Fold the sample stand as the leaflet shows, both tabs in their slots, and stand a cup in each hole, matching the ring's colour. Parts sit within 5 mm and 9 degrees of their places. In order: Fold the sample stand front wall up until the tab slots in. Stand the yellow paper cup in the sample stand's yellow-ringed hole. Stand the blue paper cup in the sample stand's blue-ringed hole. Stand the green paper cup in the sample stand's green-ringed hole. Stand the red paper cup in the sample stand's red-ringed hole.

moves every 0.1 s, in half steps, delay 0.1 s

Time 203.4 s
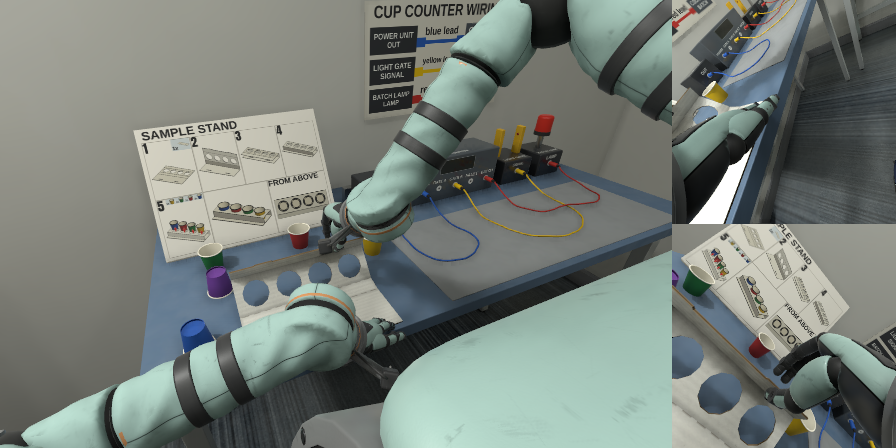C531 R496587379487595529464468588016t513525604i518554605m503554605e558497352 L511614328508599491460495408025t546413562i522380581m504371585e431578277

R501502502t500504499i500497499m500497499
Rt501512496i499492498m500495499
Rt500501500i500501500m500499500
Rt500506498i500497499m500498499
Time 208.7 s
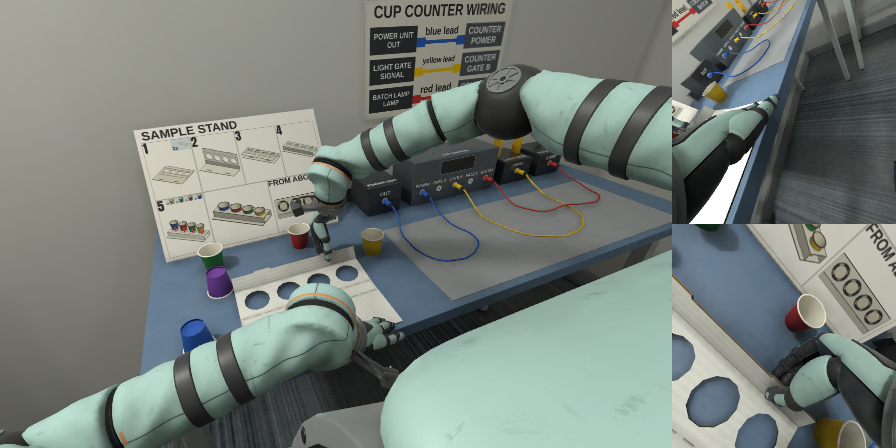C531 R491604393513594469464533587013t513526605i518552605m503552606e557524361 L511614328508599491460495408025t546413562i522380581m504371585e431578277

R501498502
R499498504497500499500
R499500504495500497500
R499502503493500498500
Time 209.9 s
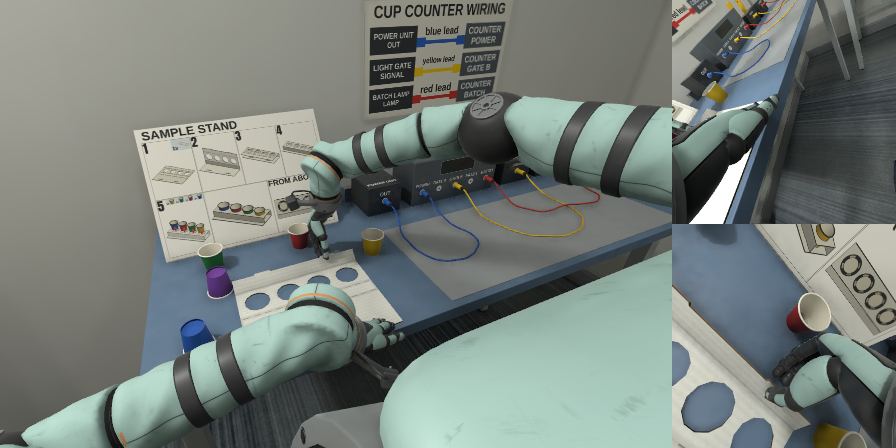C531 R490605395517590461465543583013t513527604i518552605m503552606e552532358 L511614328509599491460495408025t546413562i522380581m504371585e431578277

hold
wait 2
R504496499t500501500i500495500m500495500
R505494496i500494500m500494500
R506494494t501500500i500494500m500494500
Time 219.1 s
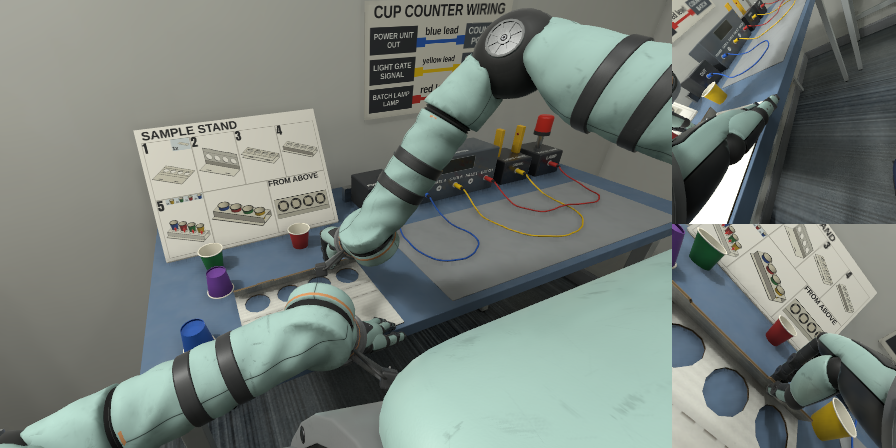C531 R494604386488596527462471588000t513531604i518540605m506541605e553509355 L511614327509599491459495409024t546413562i522380581m504372586e431578277

R501480502495500497500 Lm493510509
R503480495501500502500 Lm493510509
R504480492505500503500
R505480490508500504500
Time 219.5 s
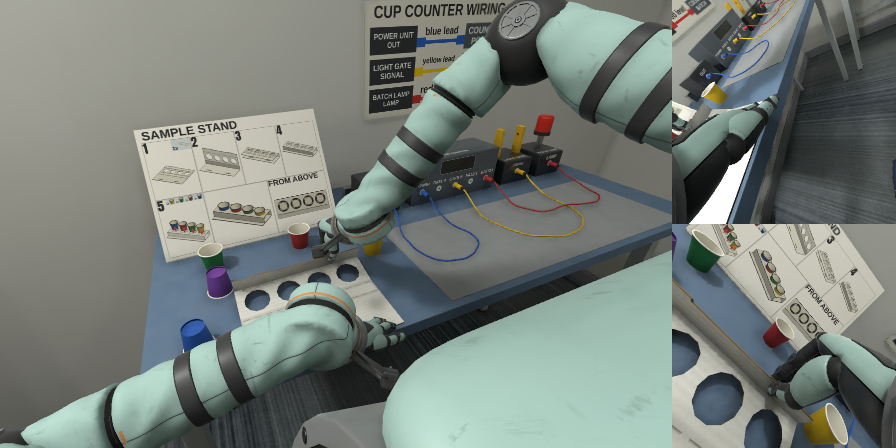C531 R493599387491598520462478590000t513531603i518540605m506541605e555506355 L511614327508599491459495409024t546413562i522380581m504372586e431578277

R505480490508500504500 Lm493509509
R504482488507500502500t503526487i497479488m498492495
R506482485507500502500 Lm493510509
R508484485507500502500 L498510501m493510509
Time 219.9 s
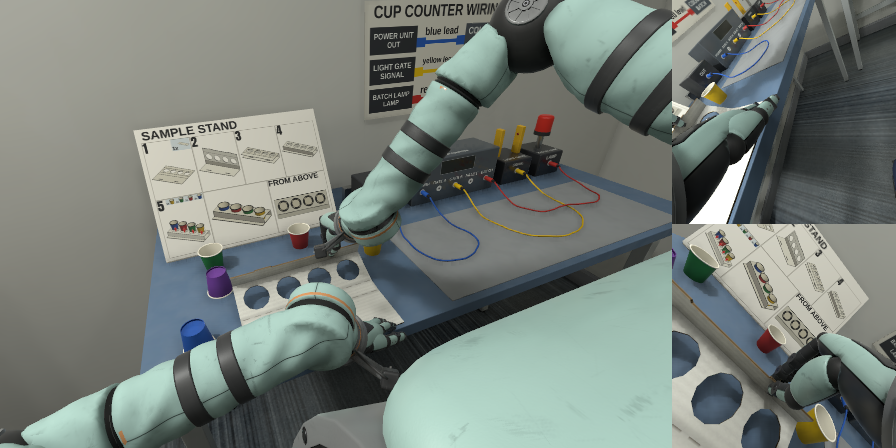C531 R494595385489596525462472588000t513531603i518540605m507541605e555503353 L511614327508599491459495409024t546413562i522380581m503371586e431578277

R509486484507500502500
R509486484505500503500 Lm493509509
R509484484505500503500
R510484486507498502500
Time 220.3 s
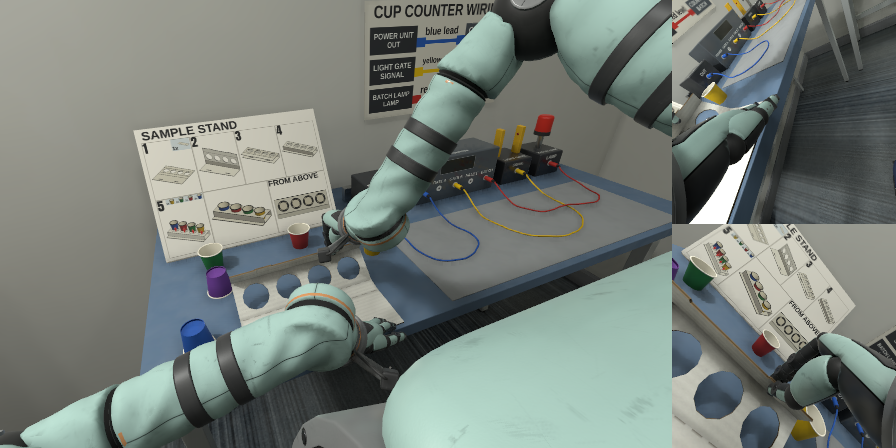C531 R495592381486594531463467587000t513531604i518541605m507541605e554499351 L511614327509599491459495409025t546413562i522380581m503371585e431578277

R509486484507500502500
R511488482505500503500
R511488482503500501500
R511492482503500501500
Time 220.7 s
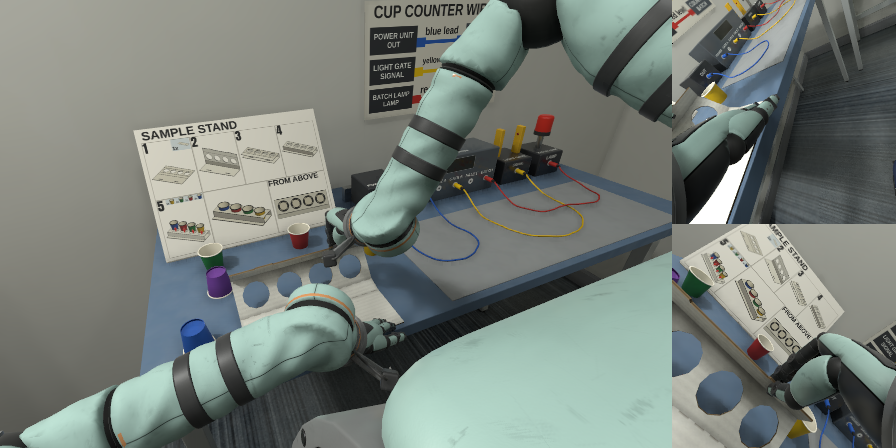C531 R497588378484592535463461585000t513531604i518541605m507542605e553496349 L511614327509599491459496409025t546413562i522380581m503371585e431578277

R512494479503500501500
R510494480
R510494480502500499500 Lm494509509
R511494482503500501500t504527486i497479488
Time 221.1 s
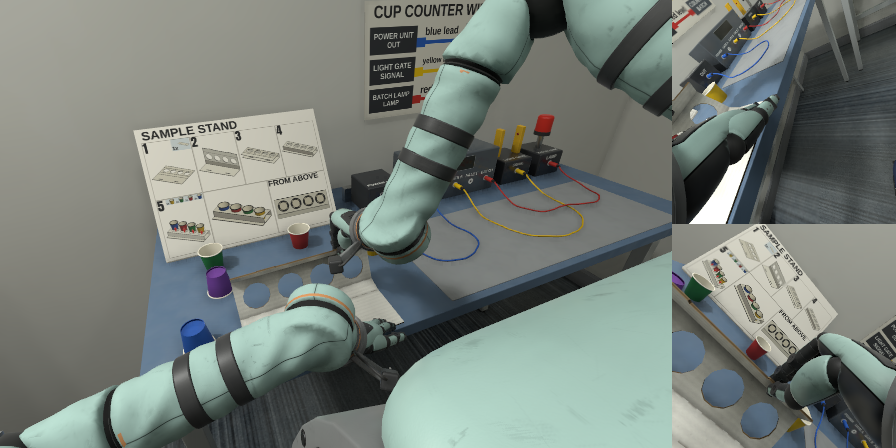C531 R499586374483591537464459584000t513530604i518540605m507542605e552494346 L511614327509599491459496409025t546413562i522380581m503371585e431578277

R509494482 Lm494509508
R509496484500500500500
R508496487502500499500
Lm494510509
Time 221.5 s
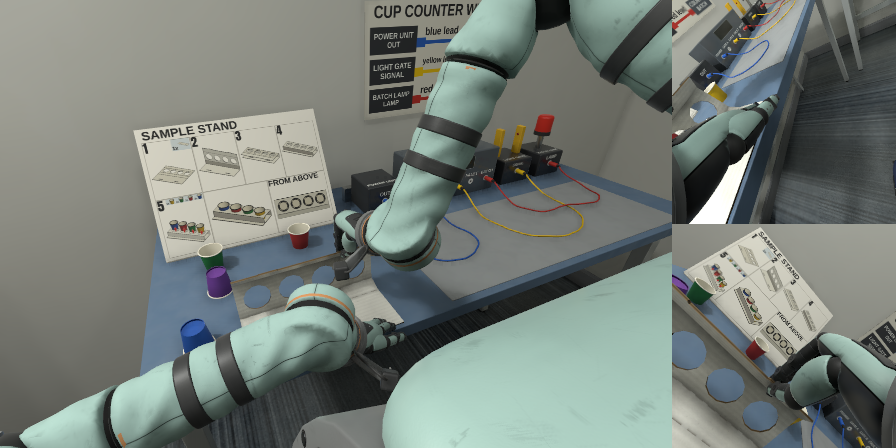C531 R501585370482590539464457583000t514530604i518540605m507541605e551492344 L511614327509599491459495409025t546413562i522380581m504371585e431578277

hold
hold
Rt502515495i499489495m498496498 Lm494511510
Rt500501500i500499500m500499500
Rt500499500i500501500m501501500 Lm494510510
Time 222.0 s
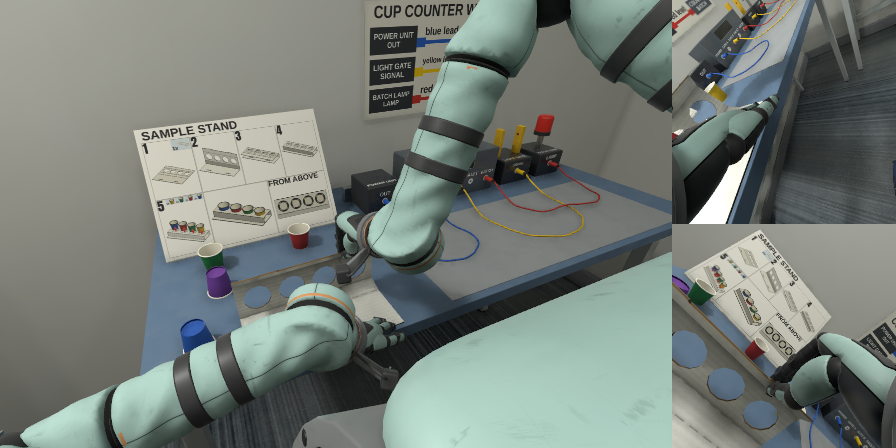C531 R501585369482590540464456583000t514530604i517540605m506541605e550492343 L511614327509599491459495409024t546413562i522380581m504371585e431578277

Rt500499499i502501500m501502500
Rt500500499i501505501m501503500 Lm494511511
Rt500500499i501505501m501504500 Lm494511510
Rt500498499i500509499m500507500 L500508500
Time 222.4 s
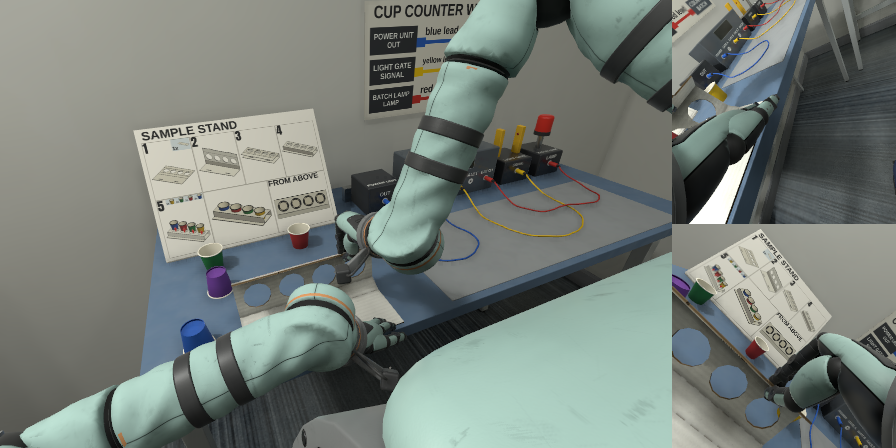C531 R501585369483590540464456583004t513526604i517541605m507543605e550492343 L511614327509599491459495409025t546413562i522380581m504371585e431578277

Rt500498500i500512498m499507500
Ri500513497m497505500 Lm494510510
Rt500501500i500507500m497502500
R502494499t500495501i500508502m497508501
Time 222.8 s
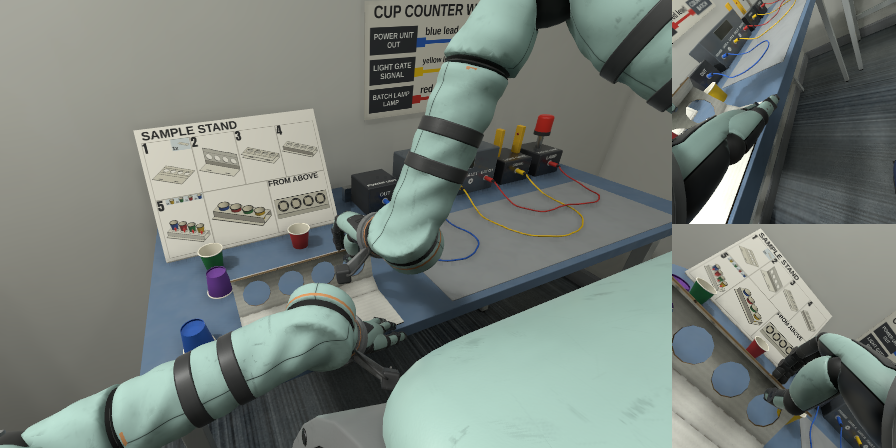C531 R501585369483590540464457583015t513524604i518551603m506551605e551492343 L511614327509599491459495409024t546413562i522380581m503371586e431578277

R503490497t499494501i500506502m498509501
R503486497i500505501m499508500 Lm494510509
R503482497t500497500
R505480496
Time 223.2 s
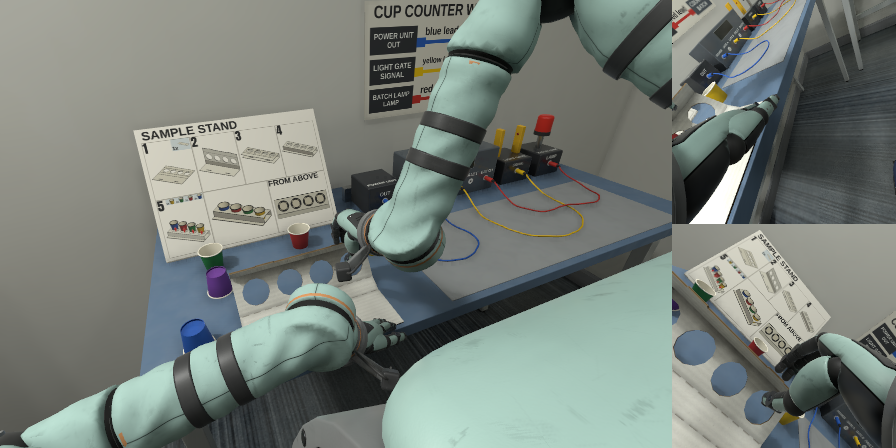C531 R501583368483590540464457583028t513519605i518560605m503559606e551490343 L511614327509599491459496409025t546413562i522380581m503371586e431578277

R505482496 Lm495510509
R504486499
hold
Lm495510510
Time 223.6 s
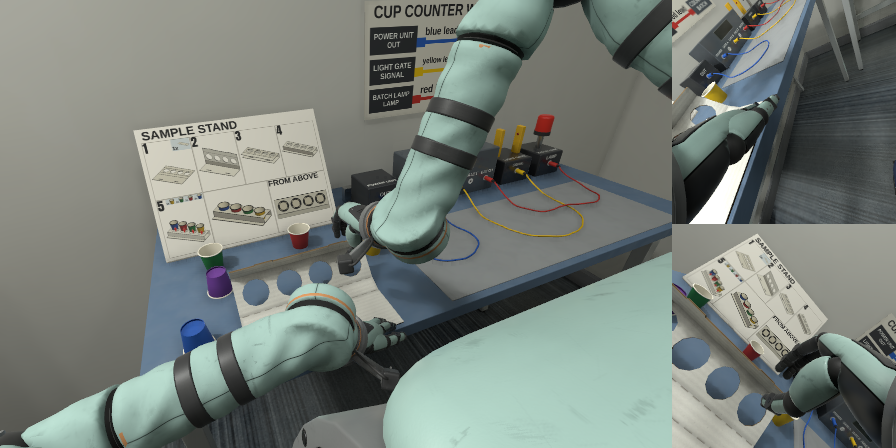C531 R502580368483590540464457583030t513518605i518560605m503561605e553488342 L511614327509599491460495409025t546413562i522380581m503371585e431578277

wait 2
Rt500499500i500502500m500499500
Rt500493501i499509501m500492495
Rt500483501i498518501m501481482
Rt500477499i496523499m502477466
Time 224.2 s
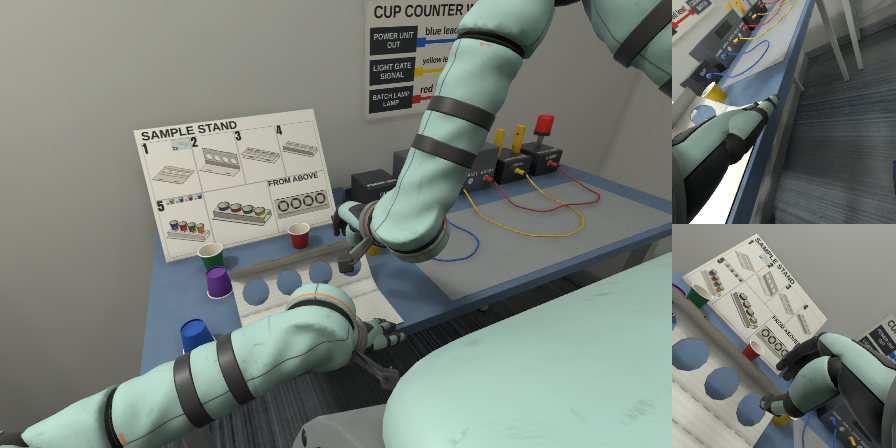C531 R502580368483590540464457583034t513514605i517566606m503556602e553487342 L511614327509599491460495409025t546413562i522380581m503371585e431578277

Rt500479497i496519497m501485467
hold
Rt500493499m500500490 Lm496511510
hold
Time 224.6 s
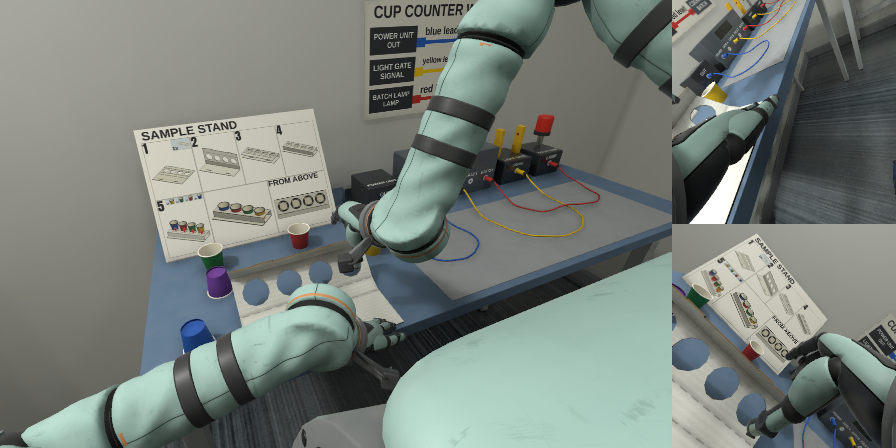C531 R502580368483590540464457583057t513492604i513587604m505536567e553487342 L511614327509599491460495409025t546413562i522380581m503371585e431578277

Rm500500497
R502498499
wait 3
Lm496510510
Rt500505501i500495501
R505496503498506501500
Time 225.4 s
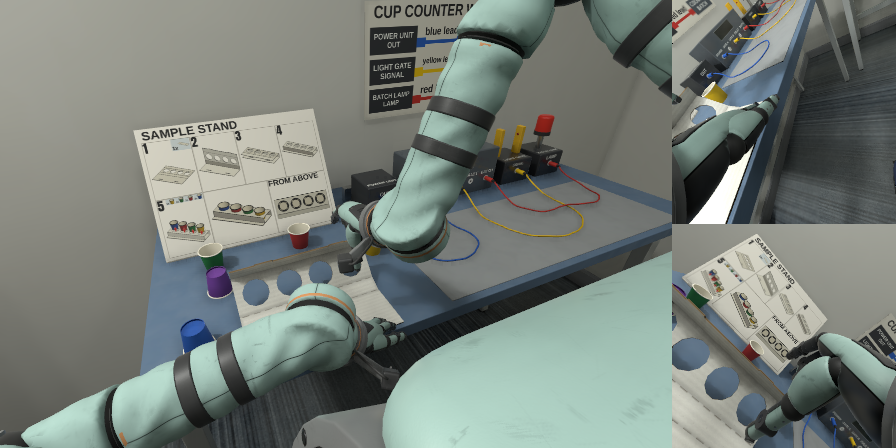C531 R502580368483590540464457583060t513490603i513588604m505536563e553487342 L511614327509599491460495409025t546413562i522380581m504371586e431578277

R510496505496514501500t500506501i500494501
R513496506494522502500t500509501i500492501
R517494507494528502500t500513500i500491500
R520494508494532502500t500511500i500488500 Lm495510510
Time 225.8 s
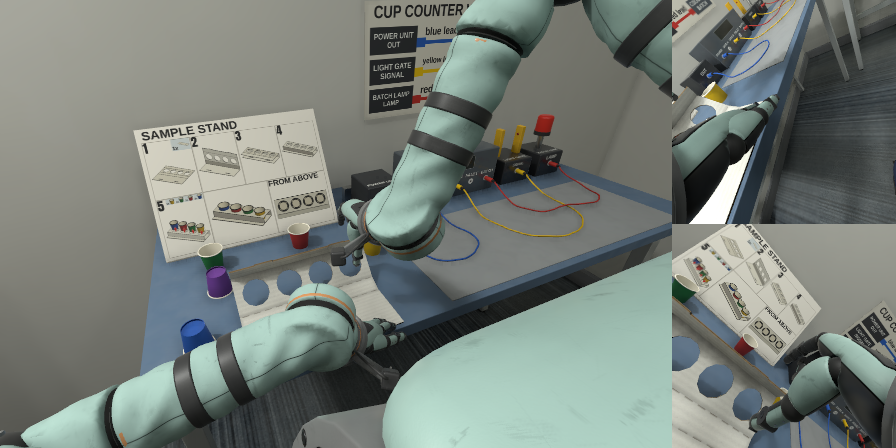C531 R504579369487591539476459588046t513499605i513579605m505536563e553487342 L511614327509599491460495409025t546413562i522380581m504371586e431578277

R520494508494534502500t500510500i500488500
R520494508492534501500t500511500i500487500
R520494508492532501500t500510500i500488500 Lm495509509
R518496511490530501500t500509500i500493500
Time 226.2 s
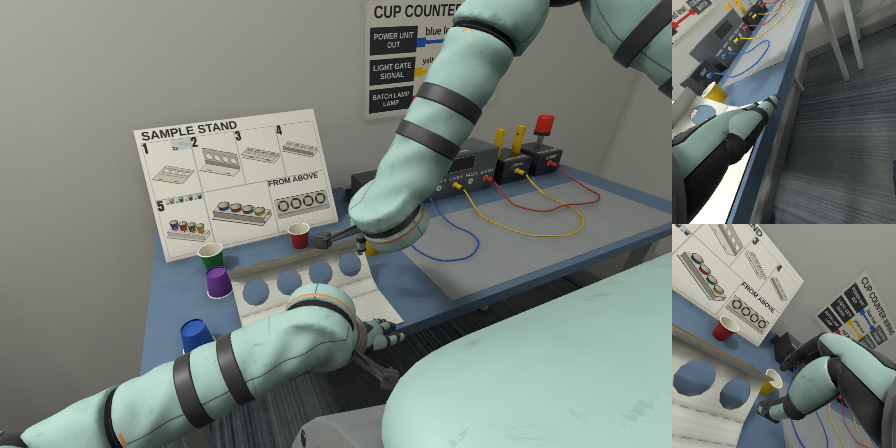C531 R508579371495593536499464593025t513513605i513564605m505536563e553488342 L511614327509599491460495409025t546413562i522380581m504371586e431578277

R516498511487530500500t500508500i500496500
R518498509487532500500t500503500i500497500 Lm495509508
R518498509489532499500t500500499i500499500
R516498509487530500500t500506499i500493499m500500499 Lm495510509
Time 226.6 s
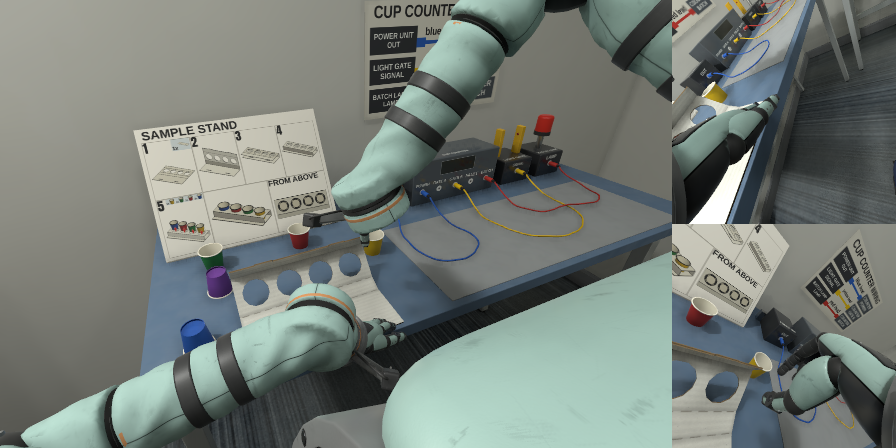C531 R512578372503596528522472593015t513520605i513558605m505536562e555489344 L511614327509599491460495409025t546413562i522380581m504371585e431578277

R515500508485530499500t500502500i500499500m501500500
R515500508485530499500t500505499i500495499
R513500508485528501500t500499500i500502500m500500501 Lm495511510
R513500508484528501500
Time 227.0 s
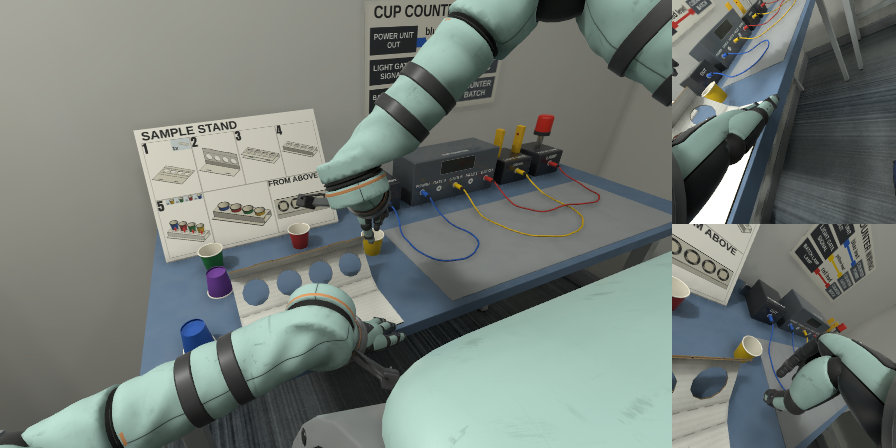C531 R515579374508598516543482588009t513524604i513554605m506536562e556491347 L511614327508599491460495409025t546413562i522380581m504371585e431578277

R515500508483528499500
R513502508483528499500 Lm495511510
R513502506483528499500
R511502507481528500500 Lm495511511
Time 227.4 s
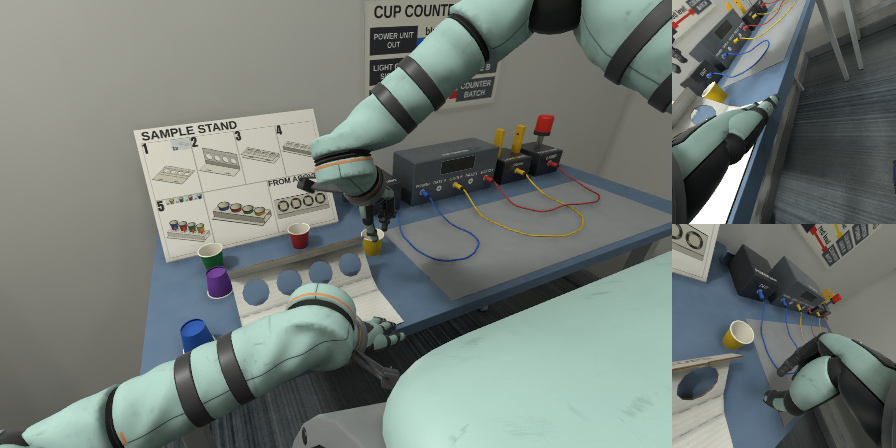C531 R518580375510600501562493578012t513522604i513557605m505536563e558493351 L511614327508599491460495409024t546413562i522380581m504372586e431578277

R511502509480526503500
R511504509480526503500
R511504509482526502500 Lm495511510
R511504507480526503500
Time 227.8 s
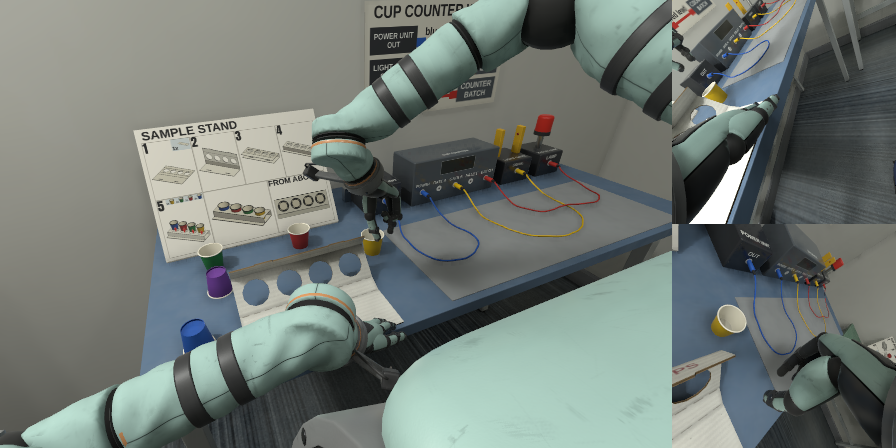C531 R520581377507598484577505564012t513522604i513557605m505536563e560497354 L511614327509599491460496409024t546413562i522380581m504371586e431578277

R511504507480526503500
R511504507480526503500
R509504508478524503500 Lm495510510
R506506506479524505500
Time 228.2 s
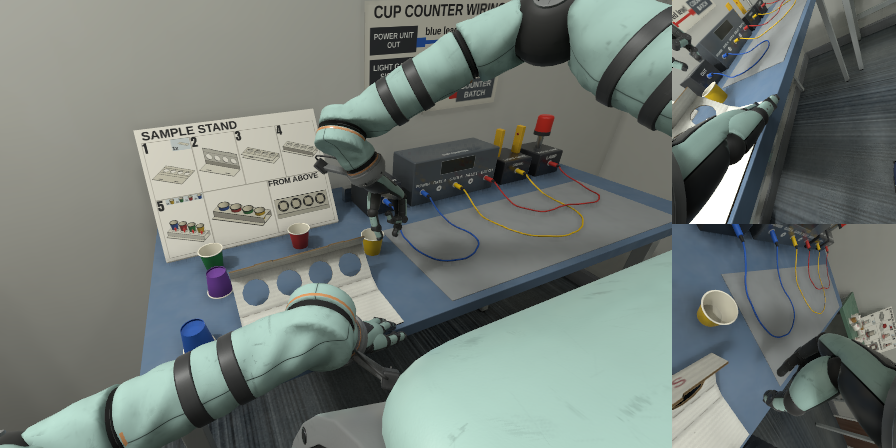C531 R521582378500595468588516546012t513522604i513557605m505536563e563502358 L511614327509599491460496409024t546413562i522380581m504371586e431578277

R508506506479524505500
R508506506479524505500
R509506508479524507500 Lm495510509
R507506508477524508500
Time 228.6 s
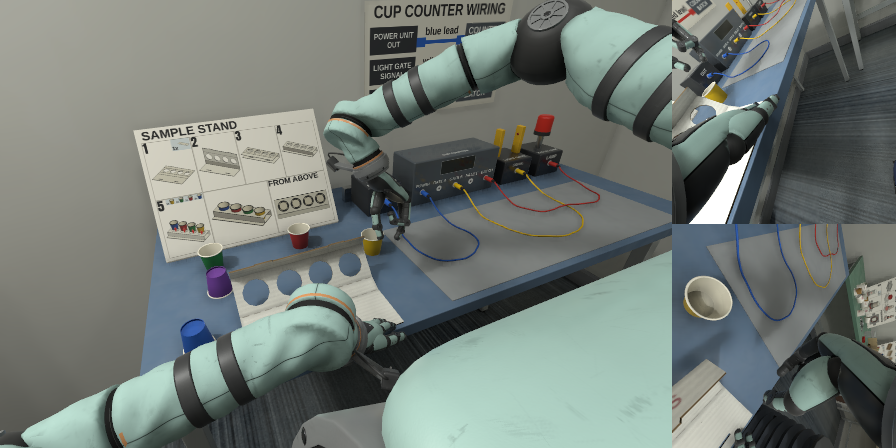C531 R522584379489588453593525525012t513522604i513557605m505536563e565508361 L511614327509599491460496409025t546413562i522380581m504371586e431578277

R507506508477524508500
R504508507478522510500
R504508505478522510500
R504506507478524510500
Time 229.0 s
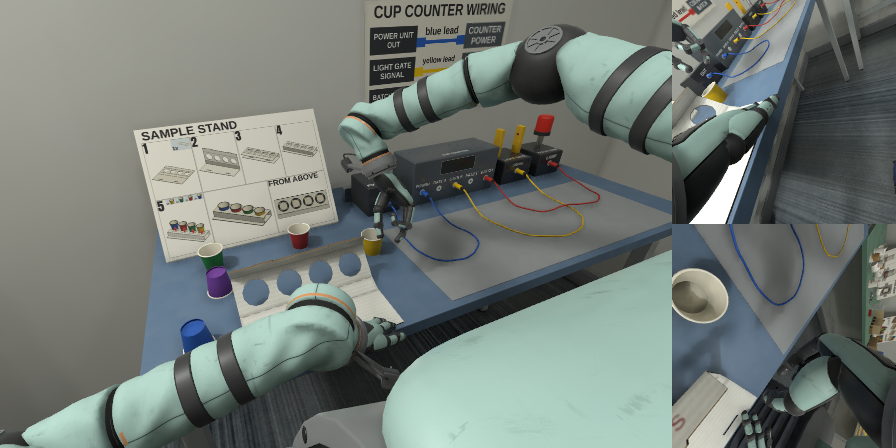C531 R523585380474577442594534503012t513522604i513557605m505536563e568514364 L511614327509599491460495409024t546413562i522380581m504371585e431578277

R504506507479524511500
R504508507479522511500
R503508508479522511500
R500506506481522513500 Lm496510510
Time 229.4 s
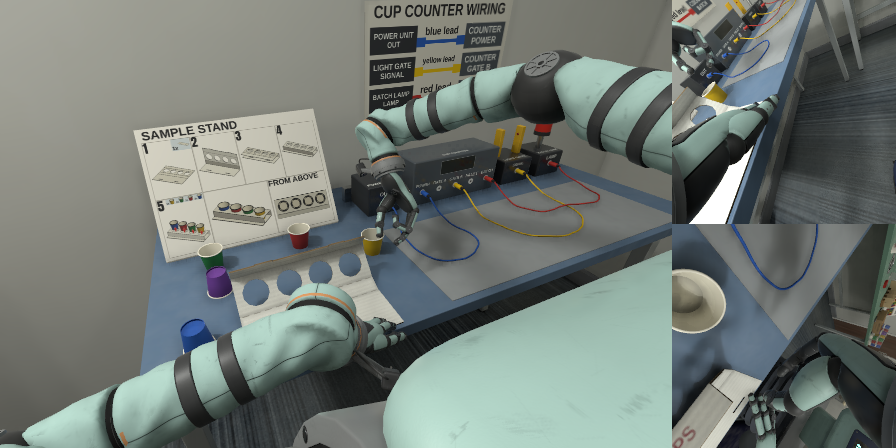C531 R523587382457564436590540480012t513522604i513557605m505536563e572521367 L511614327508599491460495409024t546413562i522380581m503371585e431578277

R500506506481522513500 L497508499
R500506506480524515500
R498506507480524515500
R498506507480522515500
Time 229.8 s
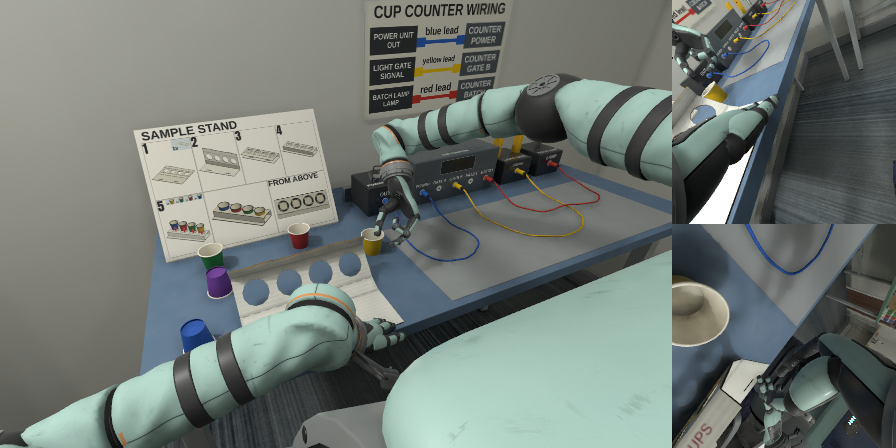C531 R522588384440549437580544459012t513522604i513557605m505536563e575528369 L511614327508599491460495409025t546413562i522380581m504371585e431578277

R497506505480522515500
R496504506482524517500
R496506508485524518500
R494506506486522520500
